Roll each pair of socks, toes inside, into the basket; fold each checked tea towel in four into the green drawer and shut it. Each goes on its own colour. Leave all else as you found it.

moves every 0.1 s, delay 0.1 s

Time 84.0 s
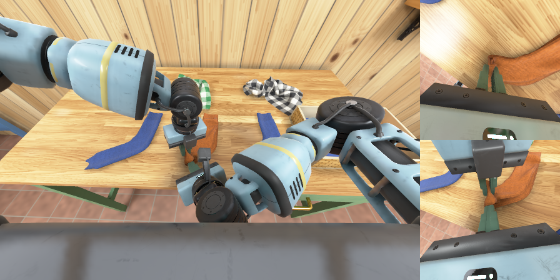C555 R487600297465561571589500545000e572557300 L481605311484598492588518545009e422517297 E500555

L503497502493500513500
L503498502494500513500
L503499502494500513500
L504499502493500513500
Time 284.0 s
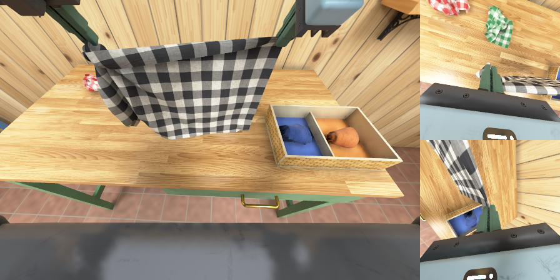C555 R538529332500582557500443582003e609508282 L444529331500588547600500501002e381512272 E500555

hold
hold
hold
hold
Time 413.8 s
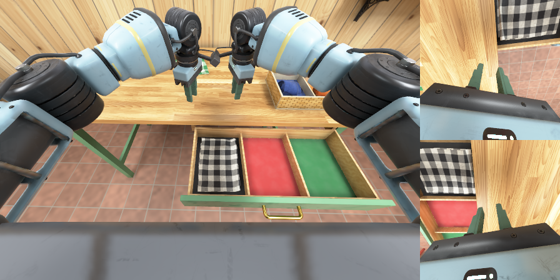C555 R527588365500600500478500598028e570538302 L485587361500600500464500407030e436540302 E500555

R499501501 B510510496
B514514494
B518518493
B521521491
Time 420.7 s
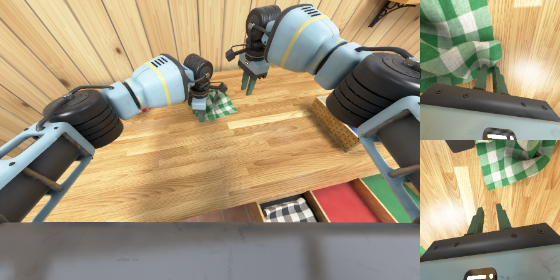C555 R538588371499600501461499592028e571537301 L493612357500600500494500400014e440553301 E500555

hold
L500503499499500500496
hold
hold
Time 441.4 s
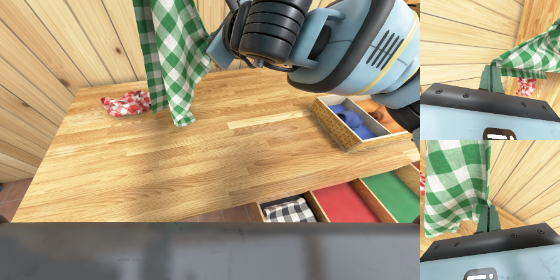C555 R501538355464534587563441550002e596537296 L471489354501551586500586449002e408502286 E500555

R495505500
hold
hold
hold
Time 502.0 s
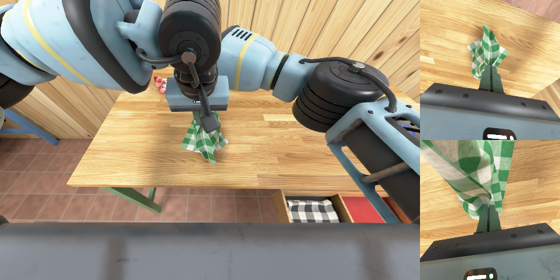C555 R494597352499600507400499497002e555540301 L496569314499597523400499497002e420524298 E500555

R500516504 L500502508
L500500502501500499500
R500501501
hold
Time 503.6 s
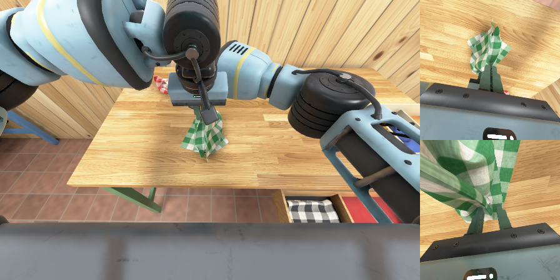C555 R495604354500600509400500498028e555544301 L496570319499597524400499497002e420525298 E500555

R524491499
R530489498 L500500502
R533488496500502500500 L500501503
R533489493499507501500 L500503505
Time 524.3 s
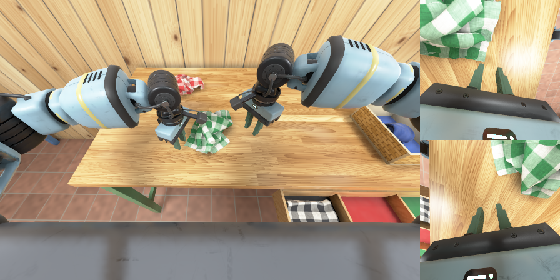C555 R538595327500600500443500582028e606538291 L476605320500600500460500408028e403550293 E500555

L501500500500519500500
L501500500500519500500
L501500500500519500500
L502501500500518500500
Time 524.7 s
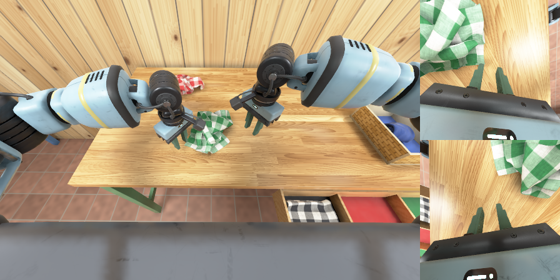C555 R538595327500600500443500582028e606538291 L477605320500600500436500423028e404550293 E500555

L502501500500518500500
L502500501500518500500
L501500501500519500500
L501500500500519500500
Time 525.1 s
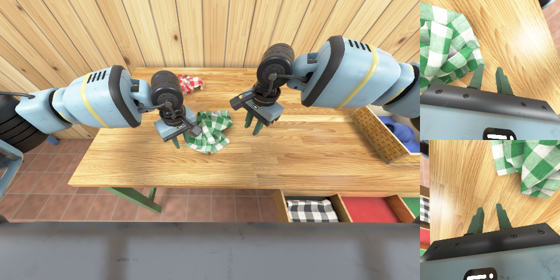C555 R538595327500600500443500582028e606538291 L477605320500600500417500444028e405550294 E500555

L502500500500518500500
L502500500500518500500
L502501500500519500500
L502501500500519500500e502496501
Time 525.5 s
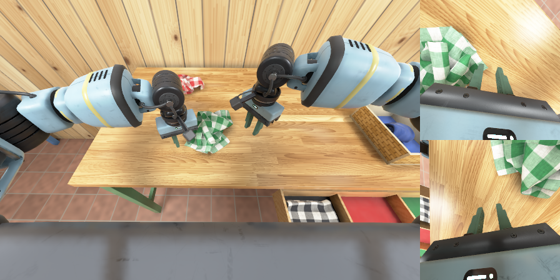C555 R538595327500600500443500582028e606538291 L478605320500600500405500470028e405549294 E500555

L502500500500519500500
L502500500500518500500
L502502500500518500500
L502502501500518500500
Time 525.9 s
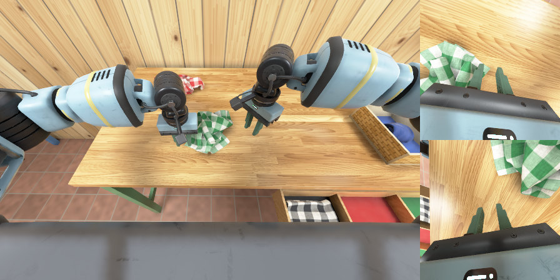C555 R538595327500600500443500582028e606538291 L479606320500600500400500498028e406548294 E500555

L501504502500519500500
L500507503500518500500
L501511503500516500500
L502512502500514500500
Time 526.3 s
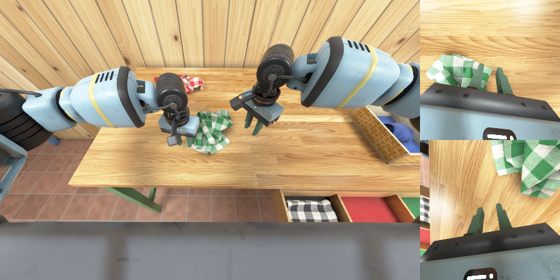C555 R538595327500600500443500582028e606538291 L480607321500600500403500526028e407549295 E500555

L502507501500509500500
L501502500
hold
hold
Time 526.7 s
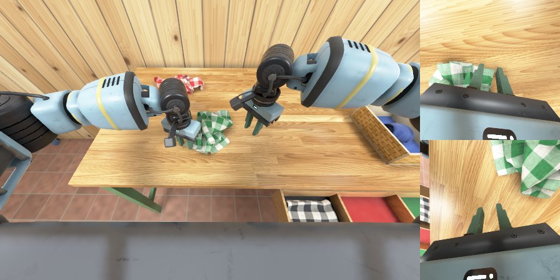C555 R538595327500600500443500582028e606538291 L480611321500600500408500539028e408551295 E500555

hold
L501501502
L501502503
L501503502
L501503501
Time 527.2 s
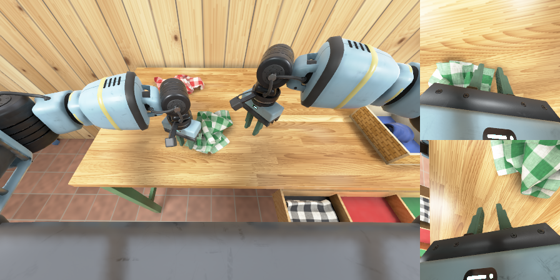C555 R538595327500600500443500582028e606538291 L480611322500600500408500539028e408551295 E500555

L500503500
L500503500500500500497
L500504500
L500503500500500500494
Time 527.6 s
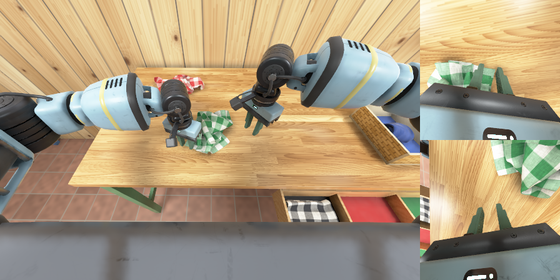C555 R538595327500600500443499582028e606538291 L481612322500600500408500539028e408551295 E500555

L499503500
L498503500500499501496
hold
L499503499500500501496
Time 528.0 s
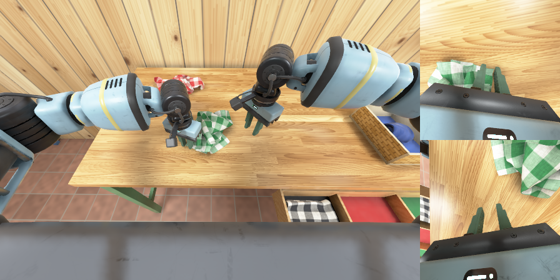C555 R538595327500600500443499582028e606538291 L481612322501600500408501538019e408551295 E500555

hold
L499503500499500500497
hold
L499503500500500501497
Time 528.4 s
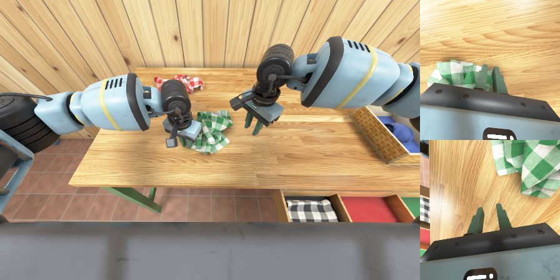C555 R538595327500600500443499582028e606538291 L481612322501600500408501538013e408551295 E500555

hold
L499503500500500500497
hold
L499503499499500501505
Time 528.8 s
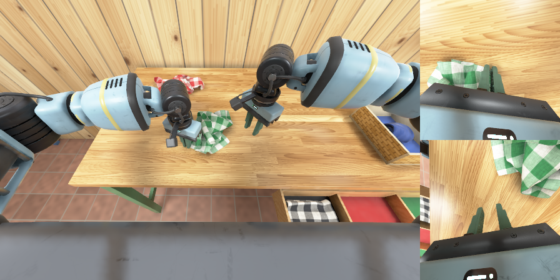C555 R538595327500600500443499582028e606538291 L481612322501600500408501539005e408551295 E500555

L500500500500500500500
hold
hold
hold
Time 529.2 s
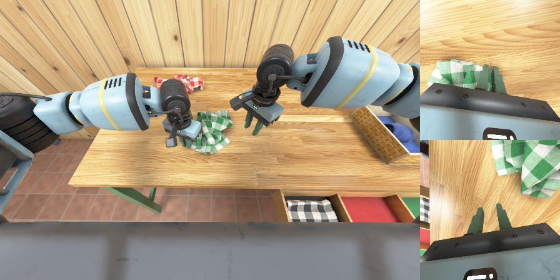C555 R538595327500600500443500582028e606538291 L481612322501600500408501539009e408551295 E500555

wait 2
L500501500
L500502500
hold
L500503500500500500503
L500503500500500500497
L500503500500500500496
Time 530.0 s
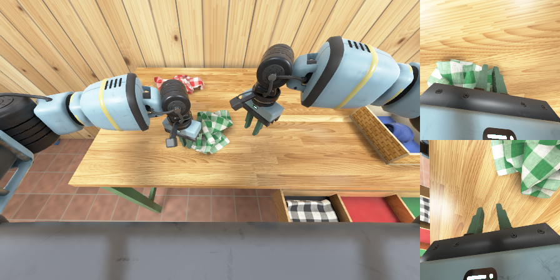C555 R538595327500600500443499582028e606538291 L481612323501600501408501539012e408551295 E500555

hold
hold
L500502500499500500497
hold
L500503500500500500505
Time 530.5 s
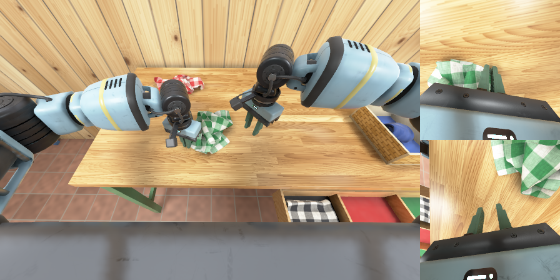C555 R538595327500600500443499582028e606538291 L481612323501600500408501539001e408551295 E500555

hold
hold
L499503500500500500495
hold
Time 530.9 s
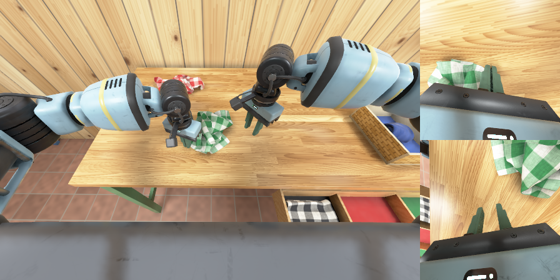C555 R538595327500600500443499582028e606538291 L481612323501600501408501539002e408551295 E500555

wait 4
L500502499
hold
hold
hold
L496496498499499501500
L492492497498498502500
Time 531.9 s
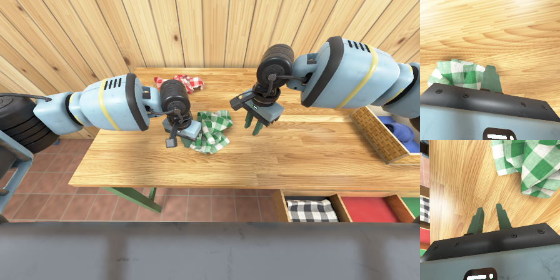C555 R538595327500600500443500582028e606538291 L481612323501600501408501539000e408551295 E500555

L488490496499497501500
L487491496500495500500
L486492495500494500500
L486493494500494500500
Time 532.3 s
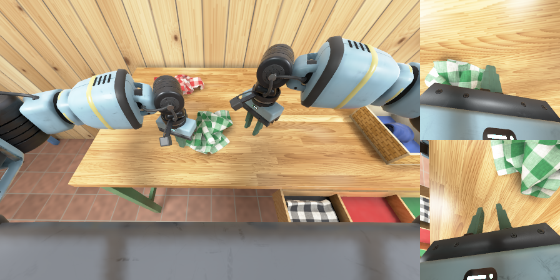C555 R538595327500600500443499582028e606538291 L476608321500600500406500534000e404549294 E500555

L491495496
L497498499
hold
hold
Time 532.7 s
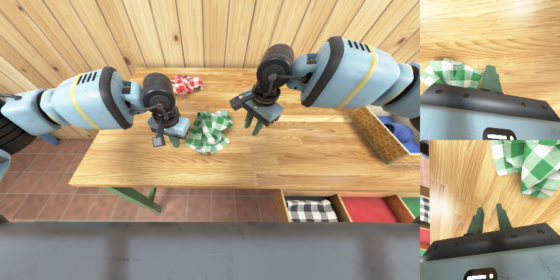C555 R538595327500600500443499582028e606538291 L473606319500600500404500529000e400548292 E500555

hold
hold
R493503500 L492496498500492500514
R486505499500499500500 L484491496500485500510
R482505498 L480489495500483500500
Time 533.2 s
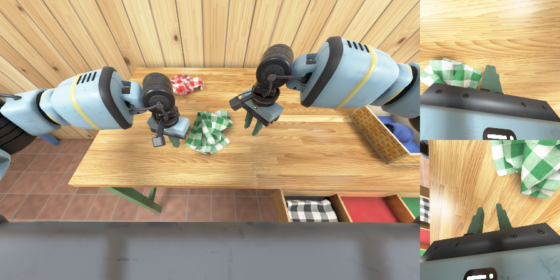C555 R536595327500600500443499582028e605538292 L471606319500600500403500525000e399548291 E500555

R483505499500499500500 L480490494500484500505
R483506499 L481490493500484500500
R483507499500499500500 L481489493500483500505
R484507499 L482489494500483500500
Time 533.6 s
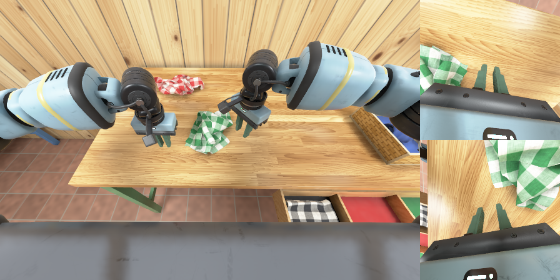C555 R529598327500600500441500581028e599539294 L463601316500600500400500500015e391546287 E500555

R486507499500499500500 L484490494500484499500
R489506500 L486492494501484497500
R492505501 L488492494503485495507
R493504500 L489493494504486494500
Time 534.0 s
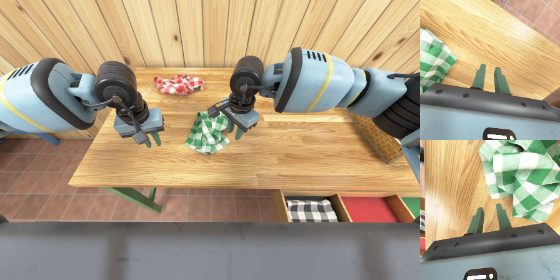C555 R523601326500600500440500580028e594541297 L456597314502600501403502475020e384545281 E500555

R494504500 L489493494504485494500
R494504500 L489493494504485493500e481496479
R494504499500499500500 L490493495504485493506
R494504499 L489493495504485494500
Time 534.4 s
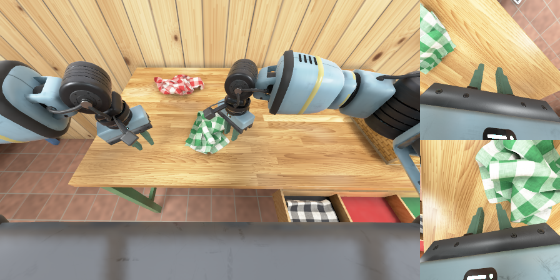C555 R520603327500600500440500580028e591542297 L451593311511599509412513454027e376544272 E500555

R494504500 L489493495504486494500
R494504500 L489492496504486493500
R493504499 L489492496504485493507
R493504499 L489493495504485494500
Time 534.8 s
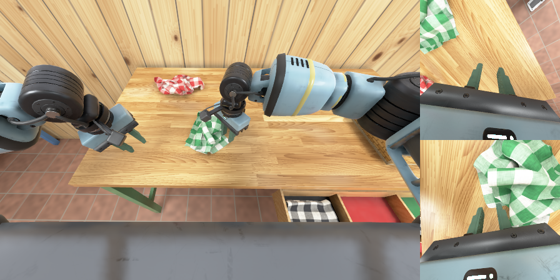C555 R518604326500600500440500580028e589543298 L446590309517597518426525437033e368543263 E500555

R494504500500499500500 L489494496504487494500
R496503500 L493497497502492496500
L497499499
hold
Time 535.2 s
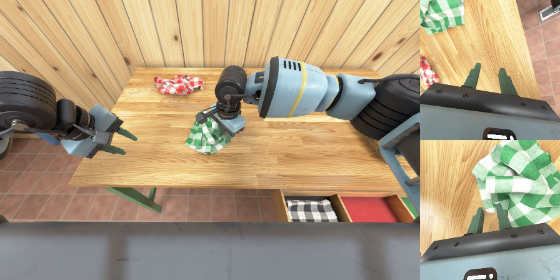C555 R515606326500600500439500579028e587544299 L442588307521594526441534427040e364543254 E500555

hold
R504505502
R507510504
R507513504500499500500
